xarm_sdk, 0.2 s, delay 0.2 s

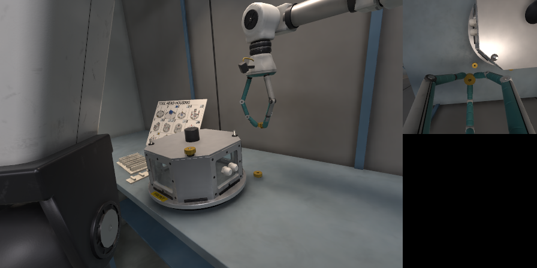R 424 -358 198, 0 0 -100, 99 15 0, 23, tips 0 -17 198, 14 9 199, -16 10 199. Base. Camera -143 -169 328, 97 1 -25, -2 -99 -10
arm.set_servo_cartesian([423.6, -358.5, 197.5, 179.7, 0.1, 98.6])
arm.set_gripper_position(110)
arm.move_thumb(0.0, -17.3, 198.3)
arm.move_index(14.1, 9.1, 199.0)
arm.move_middle(-16.5, 10.0, 199.1)
base.move(0.0, 0.0, 0.0)

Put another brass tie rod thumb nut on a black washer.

arm.set_servo_cartesian([443.0, -277.6, 244.5, 179.8, -0.1, 114.7])
arm.set_gripper_position(40)
arm.move_thumb(0.0, 3.4, 191.6)
arm.move_index(-12.5, -6.2, 187.0)
arm.move_middle(10.6, -7.8, 186.3)
base.move(0.0, -0.1, 0.0)
